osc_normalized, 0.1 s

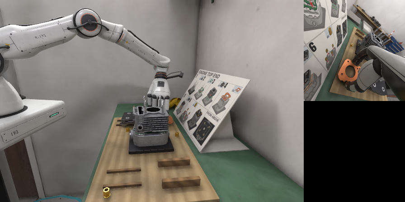R 598 356 839, -4 -1 -100, 10 -99 0, 85, tips 21 13 176, 33 119 178, 9 119 178, -14 57 94, -30 55 85. Base. Camera 686 -410 1144, -18 94 -28, 98 18 -1

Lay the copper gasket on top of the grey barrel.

[0.000, 0.000, 0.000, 0.000, 0.000, 0.000, -0.21, 0.003, 0.036, 0.000, -0.009, -0.016, 0.000, -0.006, -0.010, 0.003, 0.000, 0.000, 0.000, 0.000, 0.000, 0.000, 0.000, 0.000, 0.000]
